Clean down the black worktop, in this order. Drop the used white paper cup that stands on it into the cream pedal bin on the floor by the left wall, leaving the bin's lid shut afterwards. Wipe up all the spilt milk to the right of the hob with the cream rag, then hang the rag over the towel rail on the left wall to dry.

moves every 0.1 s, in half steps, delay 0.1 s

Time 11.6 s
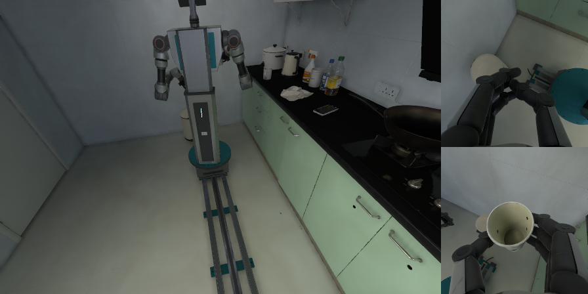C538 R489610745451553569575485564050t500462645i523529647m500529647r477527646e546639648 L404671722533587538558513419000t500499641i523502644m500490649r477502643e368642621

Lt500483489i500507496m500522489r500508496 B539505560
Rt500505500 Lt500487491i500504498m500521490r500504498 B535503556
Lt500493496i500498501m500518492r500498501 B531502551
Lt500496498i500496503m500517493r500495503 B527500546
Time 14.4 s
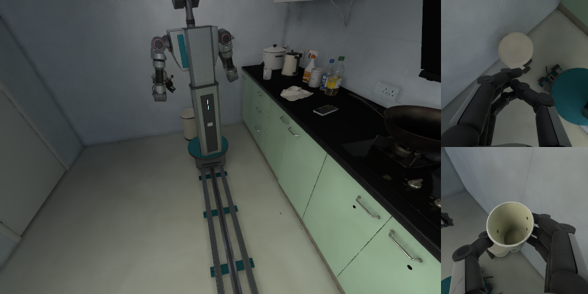C538 R435613779430553548548485586050t500462645i523529647m500529646r477527646e520641712 L363674728518587547582513445000t500501643i523504643m500490649r477504644e364644620

R500534500e499536502 L500534500i500498501e500536500
R500540500e500540500 L500540500t500495497e500540500
R500546500m500498500e501542496 L500546500t500494497r500499500e501540498
R500550500t500503500e505542491 L500552500m500513495e501540498
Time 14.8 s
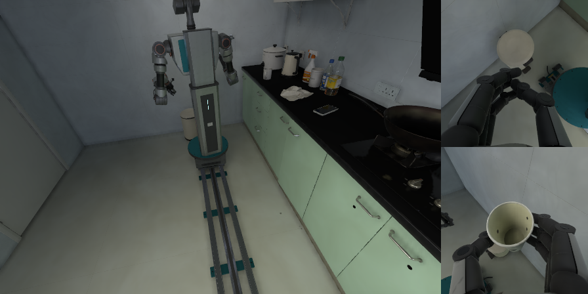C538 R435623779430553548548485586050t500462645i523530647m500529647r477527646e520651712 L363684728518587547582513445000t500502643i523502644m500490649r477502644e364655620

R500548500e504540495 L500548500t500492496r500501500e501540498
R500540500i500498500r500500499e500540500 L500540500t500491495i500501499r500501499e500540500
R500540500e500540500 L500540500e500540500
R500542500t500503499e500540500 L500540500t500492496i500500499e500540500
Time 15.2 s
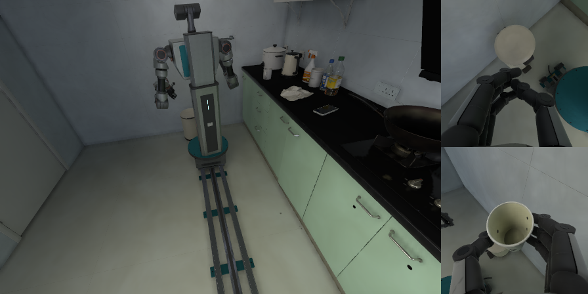C538 R435632779430553548548485586050t500462646i523530647m500529647r477527646e520658711 L363693728518587547582513445000t500501643i523503644m500490649r477503644e364661620

R500540500t500504499e500540500 L500540500t500490495i500501500m500515494r500501500e500540500
R500536500t500505499i500497499m500497499r500499500e499540502 L500538500t500488493i500502499m500516493r500502499e500540500
R500538500e499540502 L500538500e500540500
R500542500m500496499e501540498 L500540500t500493496i500499501m500513495r500499501e500540500
